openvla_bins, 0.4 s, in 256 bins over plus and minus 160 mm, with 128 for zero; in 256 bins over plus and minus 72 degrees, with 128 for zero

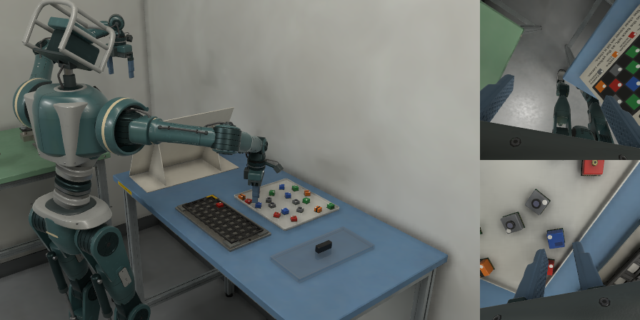R 59 138 1864, -1 92 39, -16 39 -91, 32. L -502 -367 2117, 0 92 40, 83 22 -51, 110. Base. Camera 910, 0 -92 -40

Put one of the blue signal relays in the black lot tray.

134 131 130 128 134 130 74 128 128 128 128 128 128 255 128 128 128
